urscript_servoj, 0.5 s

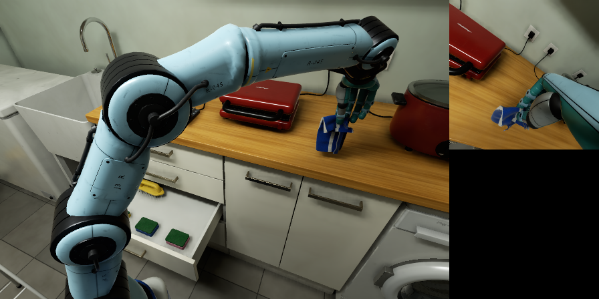R joints 87 16 8 69 22 56 -42, 361 -734 646, -3 -3 -100, 60 -80 0, 0, tips 17 46 149, 26 62 150, 5 63 150, -15 57 144, -33 60 130. Camera -63 -197 1000, 73 -29 -62, -38 -92 -2
servoj([1.5235, 0.2832, 0.1368, 1.1982, 0.3824, 0.9791, -0.7325])
rq_move(255)
set_thumb([0.017, 0.046, 0.149])
set_index([0.026, 0.062, 0.150])
set_middle([0.005, 0.063, 0.150])
set_ring([-0.015, 0.057, 0.144])
set_little([-0.033, 0.060, 0.130])

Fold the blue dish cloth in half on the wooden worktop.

servoj([1.4814, 0.2685, 0.1357, 1.2210, 0.0683, 0.8708, -0.1717])
set_thumb([0.019, 0.066, 0.142])
set_index([0.024, 0.051, 0.146])
set_middle([0.005, 0.058, 0.147])
set_ring([-0.015, 0.058, 0.144])
